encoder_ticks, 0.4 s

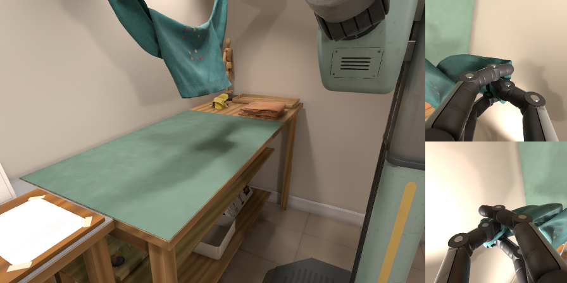R joints 155 59 -110 98 -75 20 -35, 585 -316 1417, 70 25 -67, -71 24 -66, 0, tips 0 0 140, 23 -14 139, 0 14 151, -23 -12 140. L joints 154 61 -110 100 -74 18 -36, 588 324 1395, 70 -25 -67, 71 24 66, 0, tips 0 0 139, 23 14 139, 0 -15 150, -23 10 140. Torso joints 755. Base. Camera 34 819 1207, 46 -81 -36, -87 -49 -1
3815,2716,795,3163,1193,2275,1646,0,0,0,140,23,-14,139,0,14,151,-23,-12,140,3797,2745,793,3191,1206,2253,1643,0,0,0,139,23,14,139,0,-15,150,-23,10,140,755,0,0,2048

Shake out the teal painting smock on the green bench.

3796,2859,778,3378,1227,2186,1713,0,0,18,128,23,-14,139,0,-16,137,-23,-14,138,3758,2887,794,3393,1230,2161,1696,0,0,-14,130,23,15,139,0,12,138,-23,12,140,755,0,0,2048
